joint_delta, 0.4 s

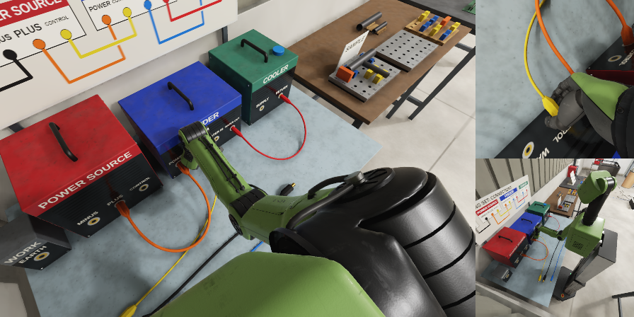R joints 23 -2 70 -76 -113, 574 -178 72, 46 -52 -72, -14 76 -64, 35, tips 16 22 124, 24 72 126, 6 72 125, -10 42 60. Torso joints 909. Base. Head -33 58. Camera 108 -38 800, 44 -29 -85, -55 -84 0

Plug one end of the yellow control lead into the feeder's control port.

R477500532516496501t499499500i500501500m501500500r500498506 B500500500
